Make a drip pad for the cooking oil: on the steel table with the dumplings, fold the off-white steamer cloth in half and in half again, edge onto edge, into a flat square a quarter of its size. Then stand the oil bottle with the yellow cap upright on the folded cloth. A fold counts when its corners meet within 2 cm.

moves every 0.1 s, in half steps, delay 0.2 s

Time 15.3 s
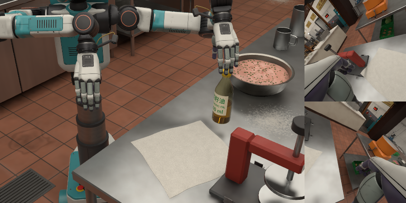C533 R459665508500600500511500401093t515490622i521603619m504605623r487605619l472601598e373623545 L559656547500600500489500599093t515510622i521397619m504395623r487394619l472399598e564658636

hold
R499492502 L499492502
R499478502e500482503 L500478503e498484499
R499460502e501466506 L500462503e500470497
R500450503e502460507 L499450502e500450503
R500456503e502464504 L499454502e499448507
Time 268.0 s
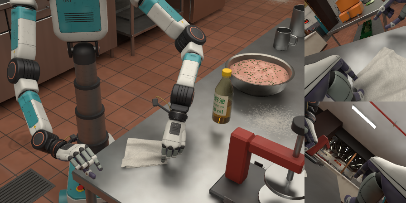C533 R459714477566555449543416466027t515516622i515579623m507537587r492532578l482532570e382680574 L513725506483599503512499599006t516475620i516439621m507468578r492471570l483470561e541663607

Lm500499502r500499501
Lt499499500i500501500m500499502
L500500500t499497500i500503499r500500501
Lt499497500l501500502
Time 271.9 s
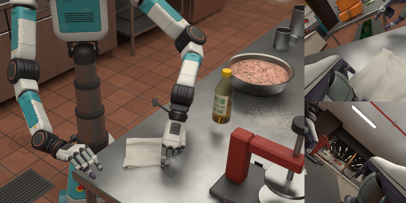C533 R459714477566555449543416466027t515516622i515579623m507537587r492532578l482532570e382680574 L514724506483599504512498599043t515495621i515410622m506464587r491468578l482467570e541662607

hold
hold
Lt501499500
hold
hold
Lt502499500
hold
hold
Lt501500500
hold
Lt502501500
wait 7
L499498502
L499498504
L499492504t500500501
L500478503t497501501
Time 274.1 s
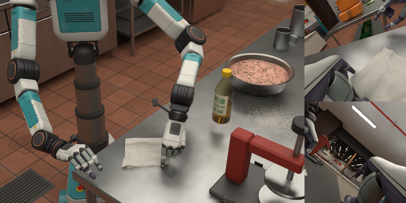C533 R459714477566555449543416466027t515516622i515579623m507537587r492532578l482532570e382680574 L513724506483599504512498599042t519494621i515410622m506464587r491468578l482467570e541663607

L500464500
L500460500t497500500
L500462500
L500470500
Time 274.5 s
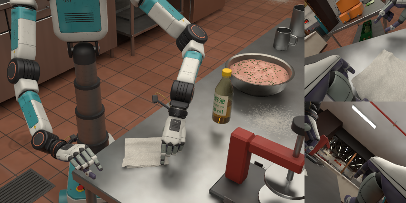C533 R459714477566555449543416466027t515516622i515579623m507537587r492532578l482532570e382680574 L513720506483599504512498599043t517495622i515410622m506464587r491468578l482467570e542661608

L500480500
L500490503
hold
hold
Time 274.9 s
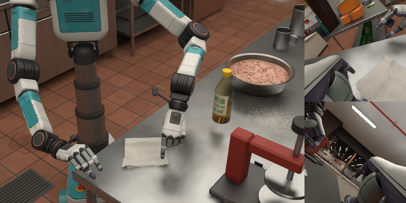C533 R459714477566555449543416466027t515516622i515579623m507537587r492532578l482532570e382680574 L513714506483599504512498599043t516495622i515410622m506464587r491468578l482467570e544659608

hold
hold
hold
L500500500
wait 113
Lt500501500i500504501
R502498501503500500500 L497498500t500497500i500513501
R503498503504500501500 L496500502t500496500
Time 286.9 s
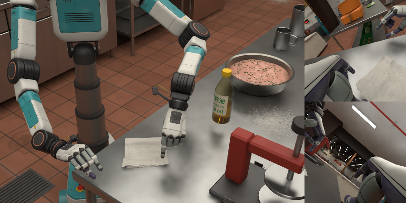C533 R459714477566555449543416466027t515516622i515579623m507537587r492532578l482532570e382680574 L513713506483599504512498599043t515495622i515410622m506464587r491468578l482467570e544659608

R506498502507500504500 L492500504500500503500i500508500
R512500505513500506500 L489502504i500505500
R517498504516502506500 L486502504501500506500t499498500i499505500
R517498504518502507500 L483502504501500506500t499497500i499505500
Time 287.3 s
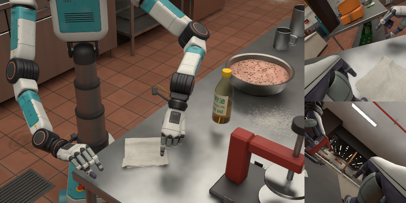C533 R460715477565557451544418463027t515516622i515579623m507537587r492532578l482532570e381680574 L513714506482598504512498599034t516492622i515422623m506464587r491468578l482467570e544659608

R517498504519502508500 L483502504501500506500t500496500i500505500
R517498504519502508500 L483502504501500506500t500495500i500505500
R516500506518500507500 L485502506501500506500t500495500i500505500
R516498506518500507500 L485502506501500506500t500495500i500505500
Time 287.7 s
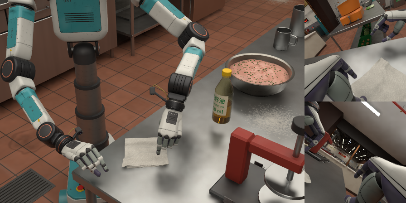C533 R464715478561567458548426452027t515516622i515579623m507537587r492532578l482532570e377678571 L509714507479598504513498599027t515488622i515428623m506464587r491468578l482467570e543660608

R517500504519502508500 L483504504501500506500t500495500i501506500
R517498504519502508500 L483504504501500506500t500496500i501506500
R517498504518500510500 L485502506501500506500t500495500i501505499
R517500504518500510500 L485502506499500504500t500494500i501505499
